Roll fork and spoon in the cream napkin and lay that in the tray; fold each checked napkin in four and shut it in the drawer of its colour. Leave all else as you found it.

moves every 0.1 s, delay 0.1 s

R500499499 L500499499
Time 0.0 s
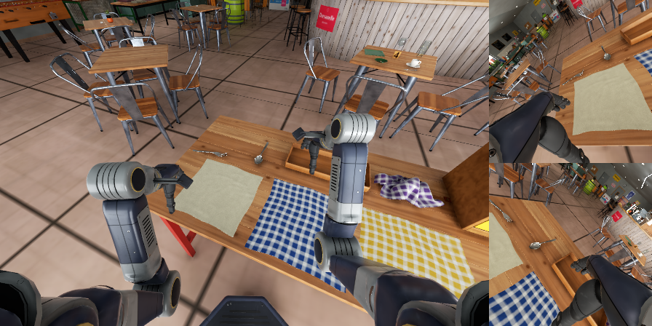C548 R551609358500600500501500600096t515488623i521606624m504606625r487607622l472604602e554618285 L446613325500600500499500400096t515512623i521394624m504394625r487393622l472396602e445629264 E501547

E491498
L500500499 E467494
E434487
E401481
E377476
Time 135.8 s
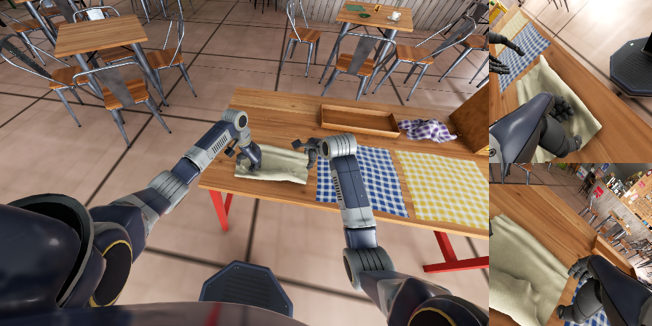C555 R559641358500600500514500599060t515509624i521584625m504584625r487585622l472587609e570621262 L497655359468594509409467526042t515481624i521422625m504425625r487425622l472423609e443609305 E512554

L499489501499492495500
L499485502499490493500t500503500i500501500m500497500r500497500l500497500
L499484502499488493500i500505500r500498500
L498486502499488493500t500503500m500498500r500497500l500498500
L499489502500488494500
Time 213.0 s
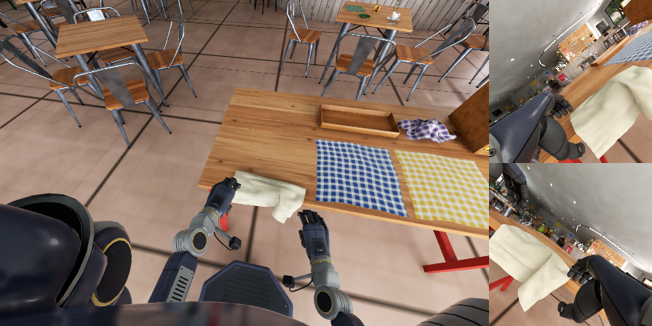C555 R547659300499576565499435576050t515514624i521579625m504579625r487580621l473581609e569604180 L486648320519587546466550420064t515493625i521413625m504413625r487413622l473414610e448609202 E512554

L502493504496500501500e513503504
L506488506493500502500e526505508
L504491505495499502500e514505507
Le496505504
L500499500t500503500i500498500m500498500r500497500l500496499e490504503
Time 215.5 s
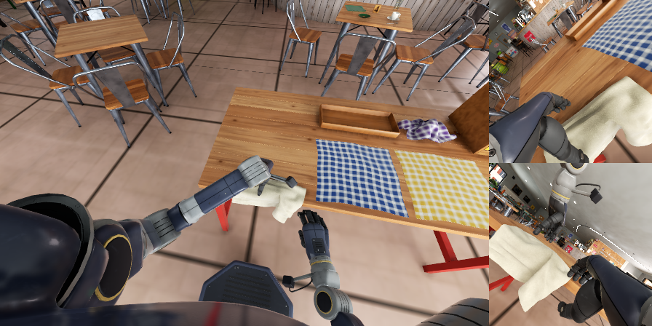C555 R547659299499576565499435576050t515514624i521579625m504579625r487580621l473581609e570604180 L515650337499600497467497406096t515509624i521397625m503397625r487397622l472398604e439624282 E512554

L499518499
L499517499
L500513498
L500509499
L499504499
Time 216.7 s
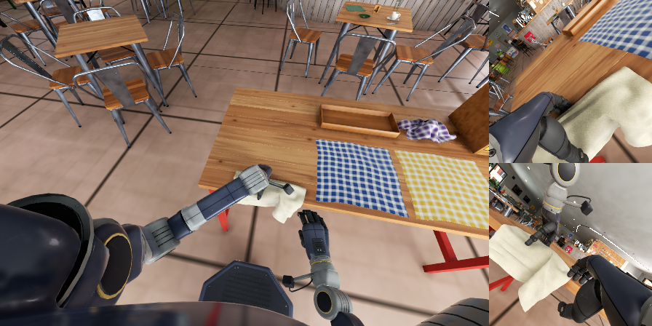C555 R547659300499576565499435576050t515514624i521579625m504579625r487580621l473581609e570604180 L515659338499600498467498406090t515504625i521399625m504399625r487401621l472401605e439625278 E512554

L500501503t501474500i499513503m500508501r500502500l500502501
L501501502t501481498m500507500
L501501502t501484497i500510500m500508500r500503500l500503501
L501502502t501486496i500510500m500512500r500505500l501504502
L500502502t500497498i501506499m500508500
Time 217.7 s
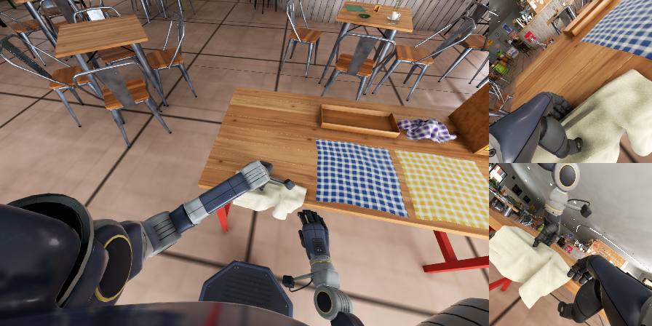C555 R547659300499576565499435576050t515514624i521579625m504579625r487580621l473581609e570604180 L517659342499600498467498406055t515487624i521417625m504418625r487416621l473414609e440624282 E512554

L501502502m500501500r500506500l500506500
L501502502t501488499i500505500m500502500r500506500l500506500
L501502502t501479496i500510499m500504499r500506500l500506500
Lt501478495i500511499m500506499r500504500l500504500
L500501501t502477494i500515498m500509499r500505500l500505500
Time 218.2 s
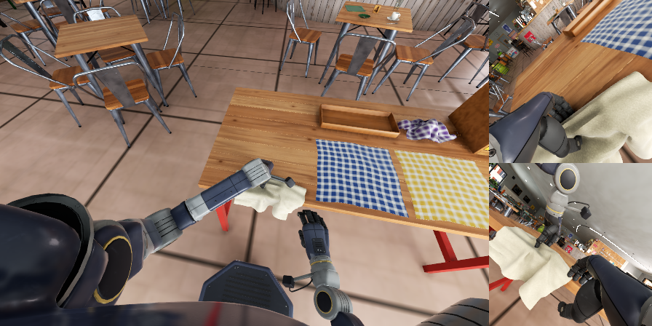C555 R547659300499576565499435576050t515514624i521579625m504579625r487580621l473581609e570604180 L517659344499600498467498406033t516472623i521425625m504423624r487424621l472422609e440623284 E512554

Lt502482494i500514498m500509499r500506500l500506500
L500501500t501491498i500509499m500507500r500507500l500507500
Lt499501502i500503500m500504500r500507500l500507500
Lt499507504i500500501m500502501r500507500l500506500
Lt499508504i500498501r500506500l500505500
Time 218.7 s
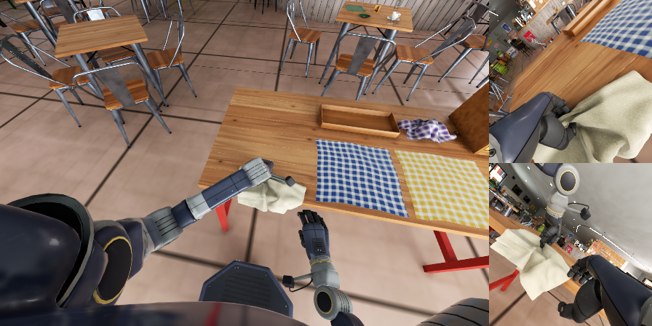C555 R547659299499576565499435576050t515514624i521579625m504579625r487580621l473581609e570604180 L517659344499600498467497406005t517457619i521438623m504434624r487433621l472432609e440623285 E512554

Lt499507503m500501501l500504500
Lt499506502r500503500l500503500
Li500498501r500502500l500502500
Lt499503501i500498501r500502500
Lt500503501l500501500
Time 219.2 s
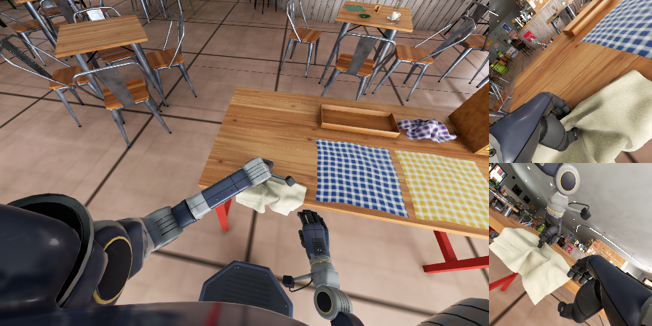C555 R547659299499576565499435576050t515514624i521579625m504579625r487580621l473581609e570604180 L517659344499600498467498406015t515466623i521438624m504435624r487439621l472437609e440623285 E512554

hold
Lr500501500
Li500498501
Lt500502500
Ll500501500
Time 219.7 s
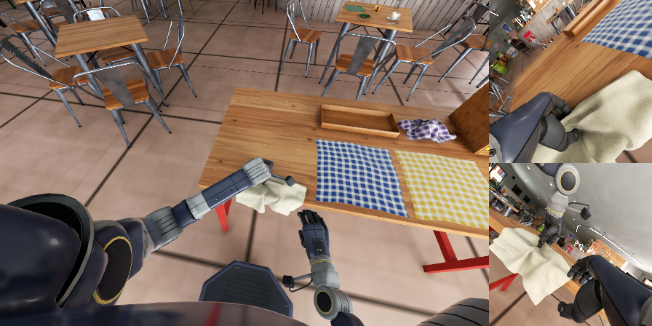C555 R547659300499576565499435576050t515514624i521579625m504579625r487580621l473581609e570604180 L517659344499600498467498406016t515468624i521438624m504435625r487440622l472438609e440623285 E512554

hold
hold
hold
hold
hold
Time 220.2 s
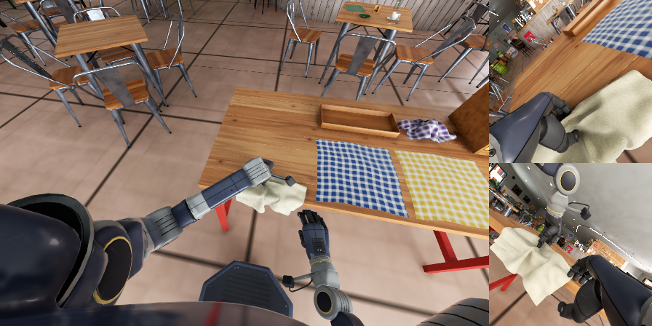C555 R547659300499576565499435576050t515514624i521579625m504579625r487580621l473581609e570604180 L517659344499600498467498406018t515469624i521438625m504435625r487440622l472439609e440623285 E512554

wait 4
Li500497501
Lm500500501r500499500l500498500
L500501500501500500500t500502501r500496500l500495500
L500501501t500499501i500501501m500503501r500498500l500498500
L500501501501500500500t500495499i500501500m500501500r500502500l500502500
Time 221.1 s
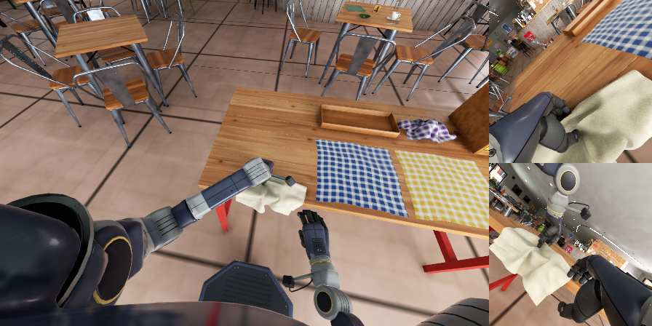C555 R547659300499576565499435576050t515514624i521579625m504579625r487580621l473581609e570604180 L518659345499600499467499406019t515470624i521437625m504436625r487438622l472435609e440623285 E512554

Lt502482495i500508498m500504499r500504500l501504500
L500502500t503471489i500514495m500507497r500505500l501505500
L500501500501500500500t503473488i500514495m500508497
Li499512496l500502500
L500500500r500502500l500501500
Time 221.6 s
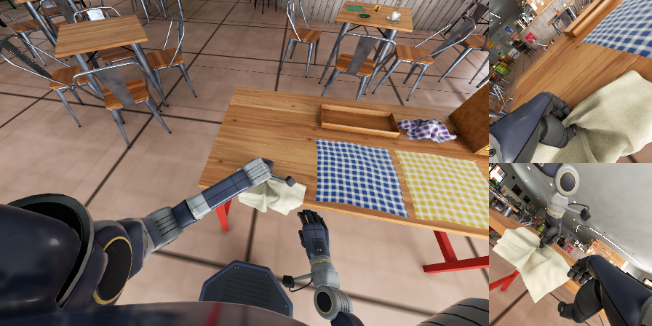C555 R547659300499576565499435576050t515514624i521579625m504579625r487580621l473581609e570604180 L518659345499600500467500406000t516457621i521442624m504442623r487442622l473441609e440623284 E512554

Lt502480490m500504498l500501500
Lt502479490i500514495m501505499r500502500l500502500
Lr500502500
Lr500502500l500502500
Lt502478490i499515495m500506498r500503499l500502500
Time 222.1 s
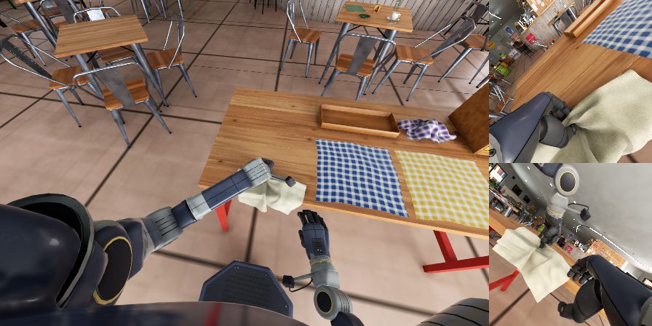C555 R547659300499576565499435576050t515514624i521579625m504579625r487580621l473581609e570604180 L518659345500600500467500406000t516457622i521443624m505443624r487444622l473442609e440623285 E512554

Lt502477489
Li499515494
Lt503476488i500516493m500506497r500502500l500502500
hold
hold
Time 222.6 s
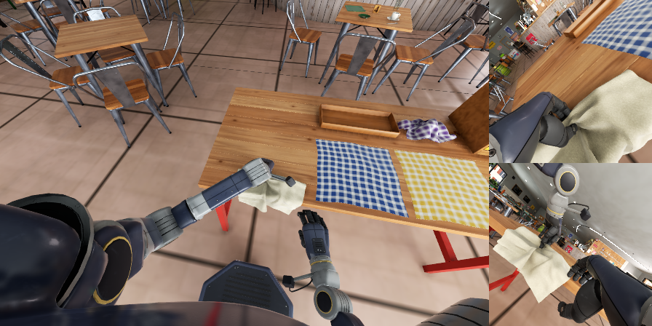C555 R547659300499576565499435576050t515514624i521579625m504579625r487580621l473581609e570604180 L518659345500600500467500406000t517457622i521443625m504444624r487446622l472445609e440623285 E512554

hold
Li498516494
hold
hold
Lt502475488
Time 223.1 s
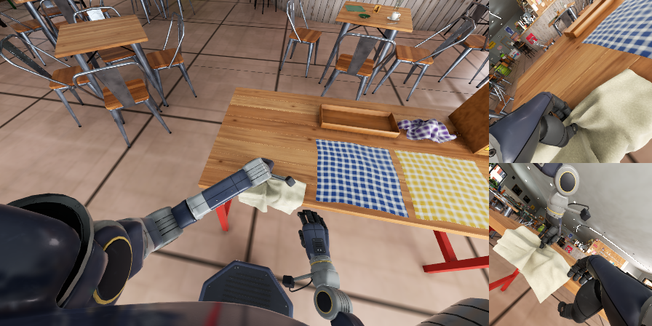C555 R547659300499576565499435576050t515514624i521579625m504579625r487580621l473581609e570604180 L518659346500600500467500406000t517458622i522443625m504445624r487447622l472446609e440623285 E512554

hold
hold
Lr500501500l500501500
Lm500506497
L500501500
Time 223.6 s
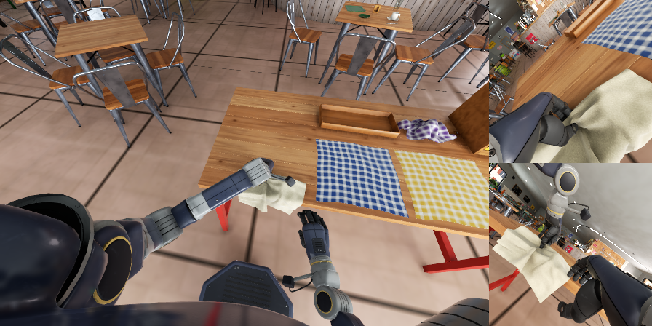C555 R547659300499576565499435576050t515514624i521579625m504579625r487580621l473581609e570604180 L518659346500600500467500406000t517457623i522443625m504445624r487448622l472446609e440623285 E512554

L500500502
L501499504m501506498
L501498505i498517493
L501497507
L501496509t501475488r501501500
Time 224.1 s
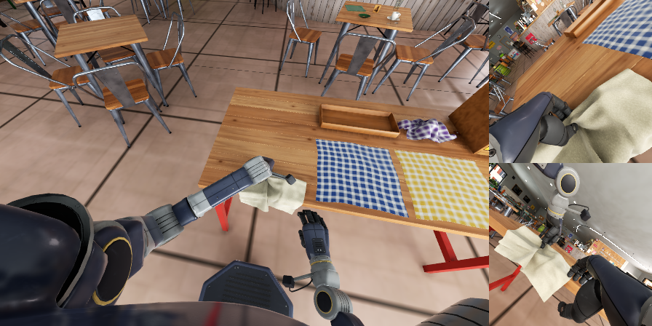C555 R547659299499576565499435576050t515514624i521579625m504579625r487580621l473581609e570604179 L518658348499600500467500406000t518457623i523443626m504445624r487448622l472446609e441622287 E512554

L502496510m500506497
L503497512t501474487l500501500
L503497515i497518493r500501500
L502497517
L503497517m501506498e503491515
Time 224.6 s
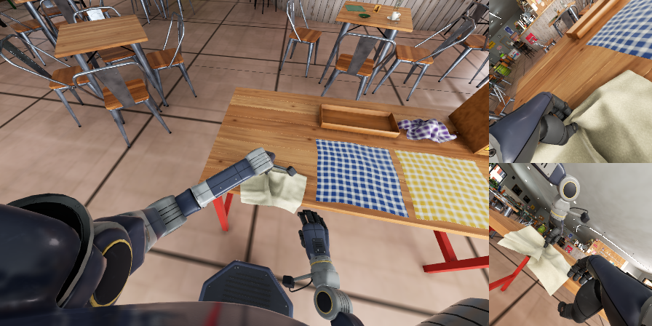C555 R547659299499576565499435576050t515514624i521579625m504579625r487580621l473581609e570604179 L520657355499600500467500406000t518456623i522442626m504446624r488449622l472447609e443618293 E512554

L503497518i498519492e503490515
L503498517l500501500e504491513
L502498517r500501500
L502498516t501474487
L502498514
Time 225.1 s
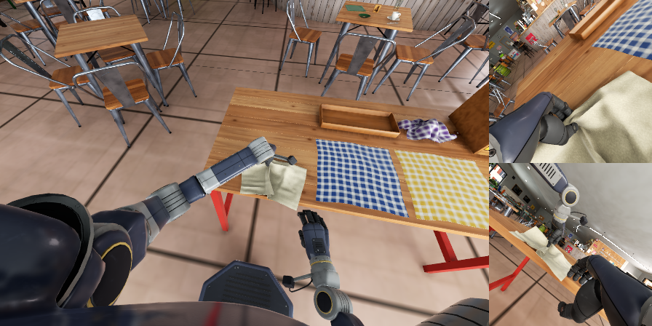C555 R547659299499576565499435576050t515514624i521579625m504579625r487580621l473581609e570604179 L521656365499600500467500406000t518457623i523442626m504446624r488450622l472448610e445614300 E512554

L502498511
L501498509
L501499505
hold
hold
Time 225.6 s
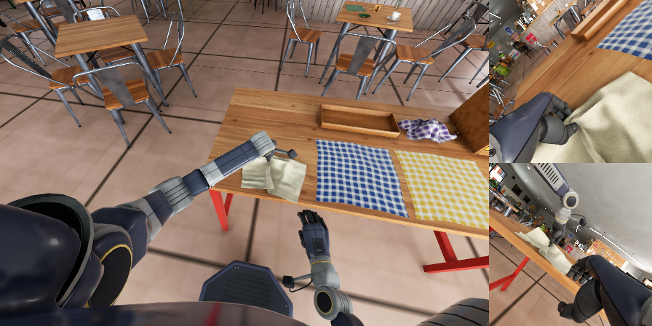C555 R547659299499576565499435576050t515514624i521579625m504579625r487580621l473581609e570604179 L522656369499600500467500406000t518456623i523442626m504446624r488450622l472448610e447611302 E512554

L499499499
hold
hold
L499499499
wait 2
L499499499
L499502499
L499505499
L499505499
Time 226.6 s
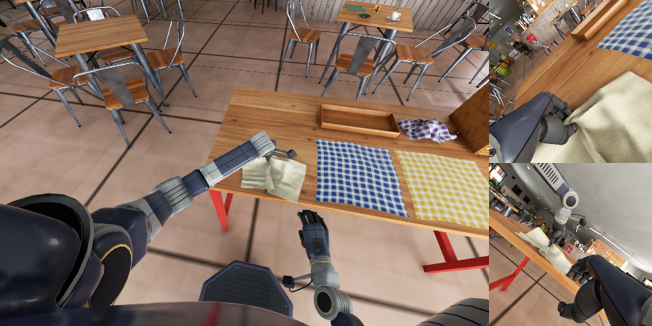C555 R547659299499576565499435576050t515514624i521579625m504579625r487580621l473581609e570604179 L522657369499600500467500406000t518456623i523442626m504446624r488450622l472448610e447612302 E512554

L499505499
Lt500482491i497514494m500503498r500497500l500498500
L499501497t498497498i498506498m500499500r500493500l500495500
L499501496t497514501i499493499m500488501r500485500l499488500
L498500495t498510501i500499499m500495501r500493500l500495499
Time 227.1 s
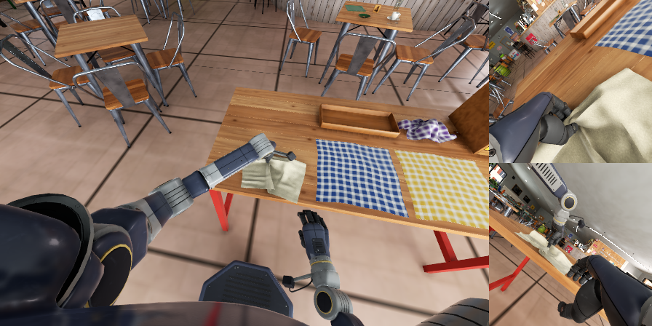C555 R547659299499576565499435576050t515514624i521579625m504579625r487580621l473581609e570604179 L522659369500600500467500406000t517457623i521442626m504445625r488446622l472445609e447613301 E512554

L498500494t498519502i500489500m500487501r500491499l499488500
L498500493t499507501i500494500m500497500r500497500l501494500
L498500493t500513500i500488500m500488499r500490500l499487500
L498500494t500506500i500498500m500497500r500496500l501496500
L498500494t501514500i500491500m500490500r500489500l500490500
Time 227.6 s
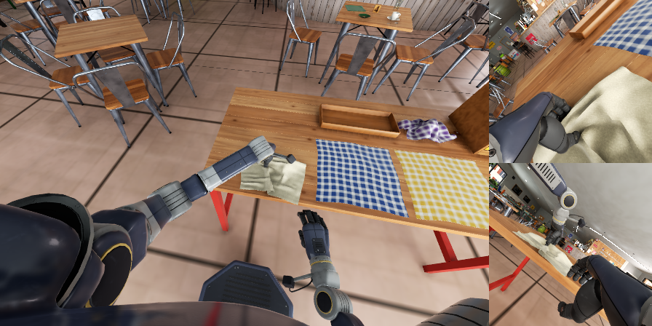C555 R547659299499576565499435576050t515514624i521579625m504579625r487580621l473581609e570604179 L521659366499600500467500406029t515475624i521431625m504431625r488432622l472429609e445614299 E512554

L498500494t501509500i500497500m500497500r500495500l501496500
L498500496t501517499i500487500m500490500r500488500l501491500
L498499498t500523498i499480500m500485500r500486500l500484499
L498495499t500520498i499478499r500486500
L498489499t499505500
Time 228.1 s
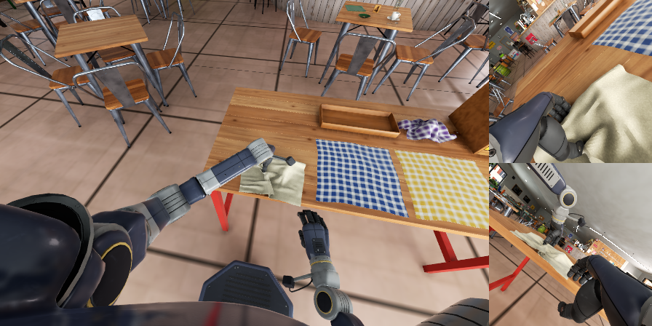C555 R547659299499576565499435576050t515514624i521579625m504579625r487580621l473581609e570604179 L520658364499600500467500406069t516498623i521413626m504416625r488416622l473412609e445615298 E512554

L497483500t500495501i501500500
L497478500t500493502i501505501e496494507
L496478500i500506501
L495480500t500497500i500504500m500501500r500501500l500501500
L491482500501500499500t500495500i500502500
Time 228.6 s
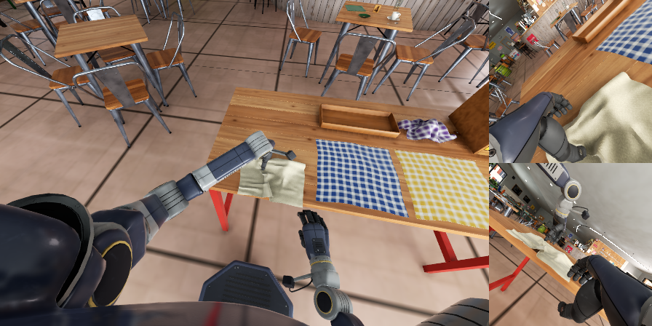C555 R547659299499576565499435576050t515514624i521579625m504579625r487580621l473581609e570604179 L519649364499600500467500406071t515497625i521410625m504411625r488410622l472408608e443613300 E512554

L486485500t500498500i500502500m500502500l500502501
L479488498502500499500t500496500i500503500m500502500r500501500
L474488497504500499500t499500500i500501500m501500500r500502500l500502501
L470489495505500499500t500495500i500502500m500501500
L468489495504500498500t500499500r500502500l500502500
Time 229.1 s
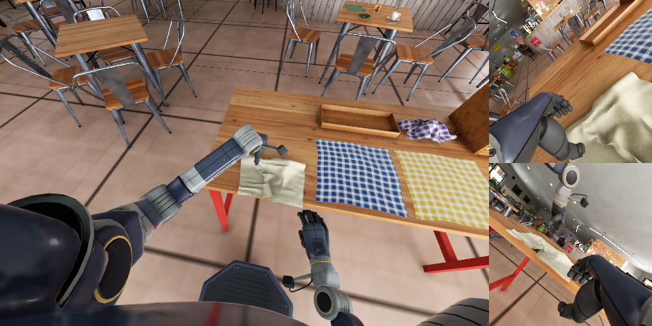C555 R547659299499576565499435576050t515514624i521579625m504579625r487580621l473581609e570604179 L509641364501600505467505406064t515492624i521413625m504413625r488412622l473411609e436617293 E512554

L469491496504500498500t500495500i500503500m500502500e482509479
L471492497504500499500t500501500i500502500m500502500r500502500
L476493497504500499500t500496500i500502500m500501500
L483495497t500501500m500501500
L491498498501500500500t500501500l500501500
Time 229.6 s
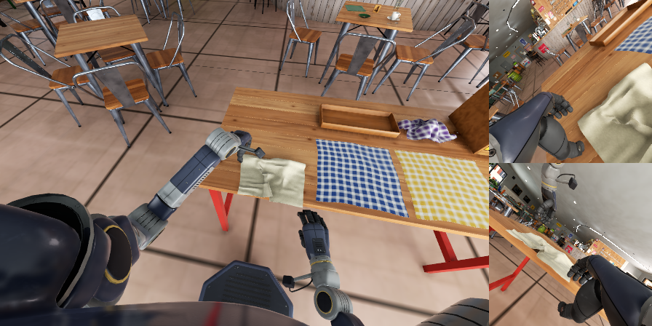C555 R547659299499576565499435576050t515514624i521579625m504579625r487580621l473581609e570604179 L494637362505599513467514406058t515489624i521416625m504415625r488415622l473412609e429621283 E512554

L497499500
hold
hold
R500499502t500501501 L499503493502500499500t500499500r500501500l500501500
R501499504t500502500r500499500 L499506486504501498500t500495500i500503500m500501500r500503500l500502500
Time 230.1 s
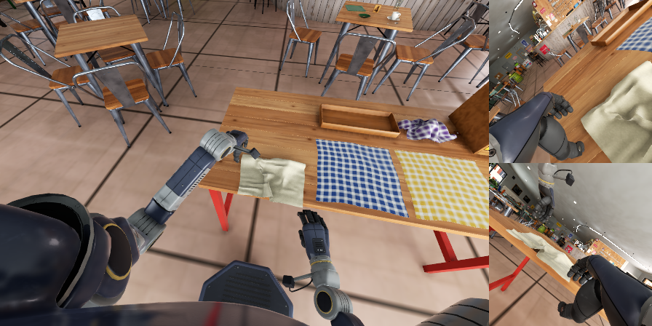C555 R547659299499576565499435576050t515514624i521579625m504579625r487580621l473581609e569604180 L492637362504599514467514407059t515490624i521416625m504415625r488415622l473414609e429622280 E512554

R501499507t500501500m500499500 L499508481506501498500t500498500i500502500m500503500
R501498508t500501500l500499500 L500508478507501498500t500494500i500503500m500502500r500503500l500502500
R502498509i500499500 L500508478507501498500t500499500m500503500
R502498509m500499500 L501508479506502497500t500495500i500503500m500501500
R501499509501500500500 L501507479507502497500t500490499i500506500m500503500r500502500l500502500e561501432
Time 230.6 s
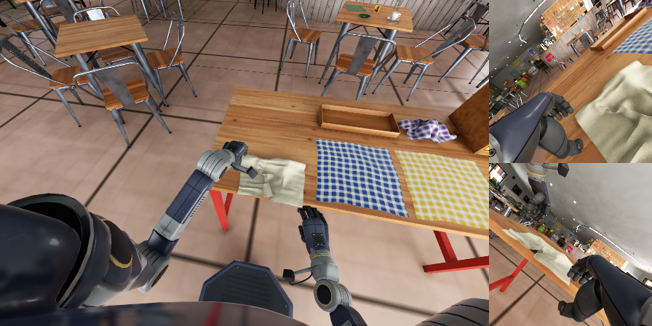C555 R548658304499576565499435576048t515516624i521578625m504579625r487579621l472581609e568608182 L493641352509596525466526410052t515485625i521419625m504418625r488419622l473417609e442630253 E512554

R501499509 L500508478507501497500t500499500i500501500m500501500
R502499508 L499510478506501498500t500503500m500502500
R501499505 L498507485t500506500e518489470
L498503494501500500500e497498491
Le490502501
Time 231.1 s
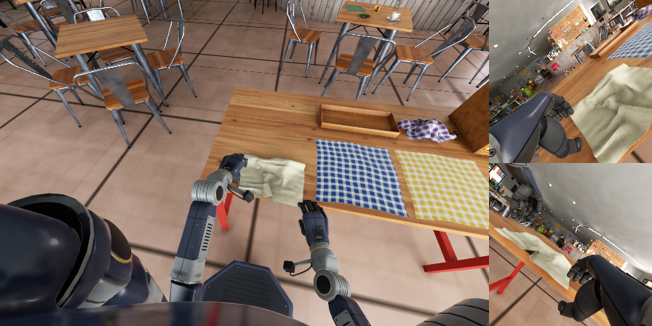C555 R548658309499576565499435576047t515516624i521578625m504578625r487579621l472580609e567610185 L492645344513593534466536413049t515485624i521421625m504420625r488420622l473418609e460625231 E512554

R499499502t500501500i500499500m500499500r500499500l500499500 L500502495502500499500t500499500i500501500m500502500r500501500l500501500
R501499506 L500507484505501498500t500499500e503490473
R502499509501500500500t500503500 L500512476508502497500t500498500m500501500r500502500l500502500e499485462
R501498510t500501500 L499513474509502497500t500493500i500504500m500501500e490484464
R500498509501500500500t500502500m500499500r500499500l500499500 L498514477508501497500t500498500i500501500r500503500l499503500
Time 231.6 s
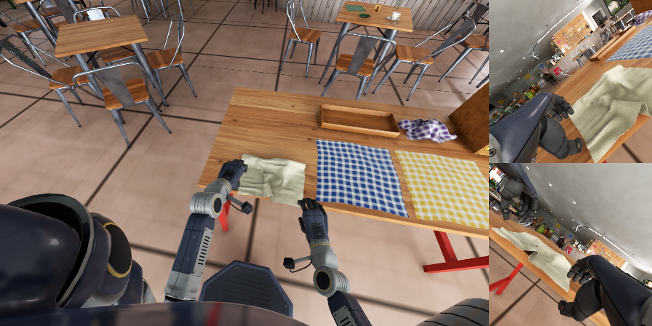C555 R549658312499575566499434575045t515517625i521577625m504577625r487578621l472580609e566612187 L493649337517589542466545418047t515484624i521422625m504422625r488422622l473420609e458620217 E512554

R500499508t500499500i500499500 L498514481508501497500t500491499i500505500m500503500
R501500507501500499500t500500499r500499500 L499515485507501497500t500501500i500501500m500501500r500503500l500503500
R501499505t500500499 L500514489506500497500t500494500i500504500m500502500
R500501502501500500500t500499500i500501500m500501500l500501500 L499514493506500497500t500503501i500499500r500501500l500501500
R500504501 L499514496506500498500i500499500
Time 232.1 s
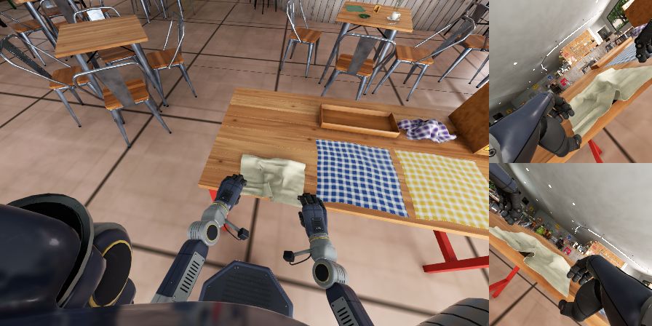C555 R549658315499574567499433574043t515518624i521576625m504576625r487577621l472579609e566614190 L493656329523582553468558425037t515477624i521427625m504424625r488425622l473423609e442617212 E512554

R500508500502500500500t500498501m500502500r500501500l500502500 L499513499505500498500t500504500l500499500
R500513500502500500500m500501500l500501500e514501508 L499513500505500498500
R500514500502500500500t500498500i500502500m500502500r500502500l500502500e513502509 L500513499504500498500r500499500
R500512500m500501500r500502500 L500512498503500498500t500501500
R500508499501500500500 L500509499502500499500
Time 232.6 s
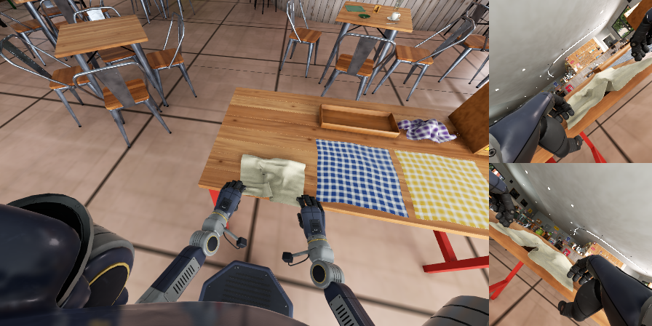C555 R549663316499572569499431572048t515515625i521578625m504579625r487578621l472581609e571615193 L492663329526575560470566431041t515481624i521425625m504424625r488425622l473423609e431619218 E512554

hold
R500501500
hold
hold
Li500501500
hold
R500501500 Lm500502500
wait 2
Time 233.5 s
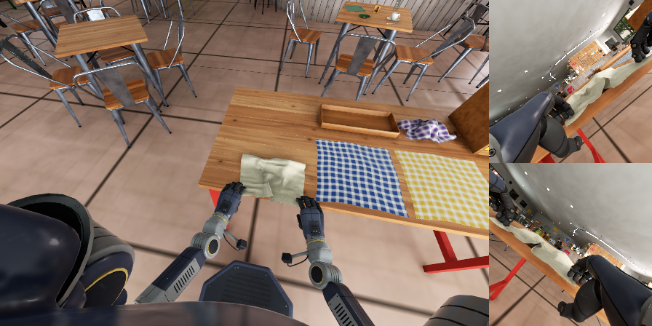C555 R549665316499572570499430572050t515514624i521579625m504580625r487579621l472582609e572615194 L493664329526574562471567432042t515481624i521424625m504424625r488424622l473423609e430619219 E512554

R500500501501500500500t500504500i500497501m500496500r500497500l500498500 L500501500501500500500t500497500i500504500m500504500r500503500l500503500
R500499503i500499501m500499500r500495500l500494500 Lt500496500i500502500m500502500r500505500l500505500
R500498504501500500500t501510499i500495500m500497500r500495500 L501500501502500499500t501490498i500505499m500503499r500505500l500505500
R500497505501500500500t500505500i500494500m500493500r500495500 L501500501502500499500t500495500i500506500m500506500r500506500l500505500
R500496505502500500500t500504500m500495500r500495500l500496500 L501499501503500499500t500497500i500505500m500505500r500505500l500504500
R500496504502500500500t500506501i500491500m500492500r500496500l500496500 L501498500503500499500t499499501i500507500m500505500r500506500l500505500
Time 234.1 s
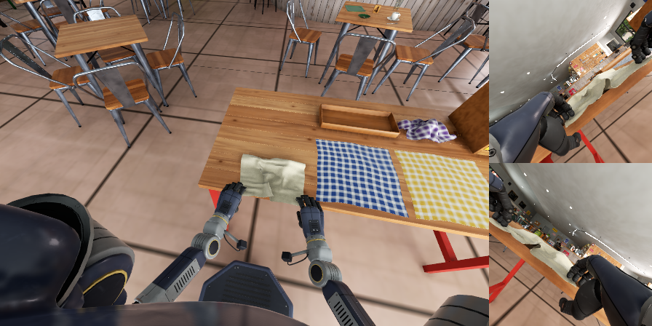C555 R550664318499570571499429570037t515522624i521574626m504574625r487573621l472576609e572616195 L493664329527571565472570435031t516474624i521429625m504428625r488431622l473429609e429619220 E512554

R499497502502500500500t500503500i500494500r500496500l500496500 L501499500502500499500t500497501m500506500l500505500
R499497501502500500500t500504500i500493500m500495500r500496500l500495500 L501498500502500499500t500497500i500505500m500505500r500505500l500505500
R499498501502500500500t500505500i500493500m500495500r500496500l500495500 L500498500502500499500t500495500i500505500m500505500l500504500
R499497500502500500500t500504500i500493500m500495500r500496500l500494500 L500498499502500499500t500495500i500505500m500506500r500505500l500505500
R499497499502500500500t500504500i500494500m500495500r500496500l501494500 L500498499502500499500i500506500m500506500
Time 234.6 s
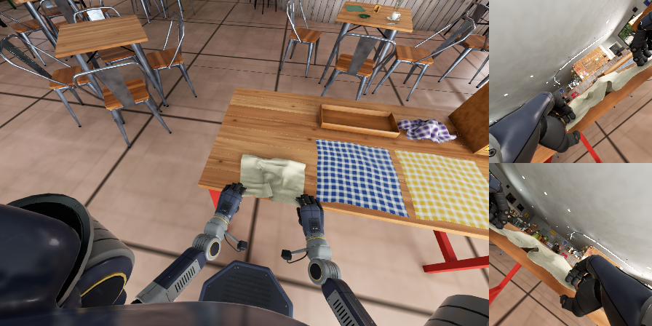C555 R549662319499568574499426568022t515528625i521564626m504566626r487567621l472568610e573617196 L493663330529568568473574438020t515470624i521435626m504435626r488438622l473436609e428620221 E512554

R499497499503500500500t500504500i500494500m500494500r500496500l501494500 L500498498502500499500t500495500i500506500m500506500r500504500l500504500
R499498499t500505500m500495500r500496500l500494500 L500498499502500499500m500504499r500503500l500503500
R500498499502500500500t500505500i500493499m500494500r500496500l500494500 L500498499502500499500t500492498i500504499m500503499r500505500l500505500
R500498499t499505500i500492499m500494500r500496500l500494500 Lt501485495i500508497m500505498r500505500l500505500
R500498500501500500500t499505500m500494500r500496500l500494500 L499498499t502480493i499511496m500506498
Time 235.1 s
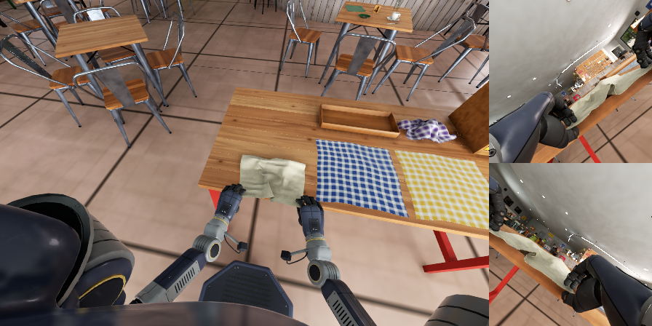C555 R549661319499565576499424565007t516535625i521556626m504558626r487560621l472559610e574616196 L494661329530565570475576441005t515462624i521442625m504441625r488444622l473443609e427620222 E512554

Rt500505500i500493499m500494500r500496500l500494500 Lt502485494
Rt500506500i500493499m500494500r500495500l500494500 Lm500504498l500501500
Rt500506500m500493499r500495500l500495500 Li500510497m500504499r500501500l500501500
Rt500508499r500495500 Lt502488495
R500502499m500496498r500494500 Lr500501500l500501500
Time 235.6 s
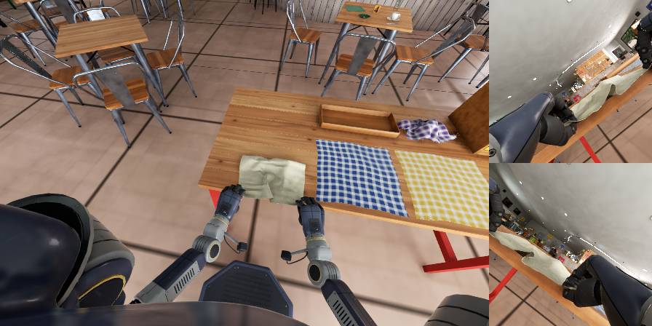C555 R549660319499564577499423564000t514538626i522550626m504552627r487554621l472550610e574616196 L493661329530565570475576441000t516456622i521444625m504445624r488448622l473446609e427619221 E512554

Rt501513495i498492497m501494497r500494500 Lt501487494i499510496m500504498r500502500l500502500
Rt502521492i498488495m501492496
Rt503525489i498486494m501490495
hold
Rt504523490
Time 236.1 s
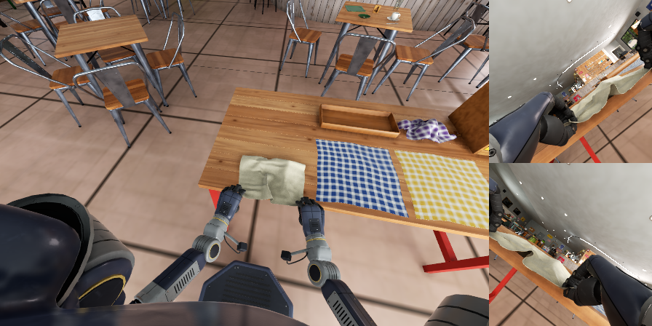C555 R549660319499564577499423564000t513541625i524546624m504552627r487547621l472549610e574616196 L493661329530564570475576441000t516456622i521444625m504446624r488449622l473448609e427619221 E512554

Rt504519493i495493497m501492496
Rt503513496i496495498m501493497
Rt503509497i497497498m501494497
hold
L500501500
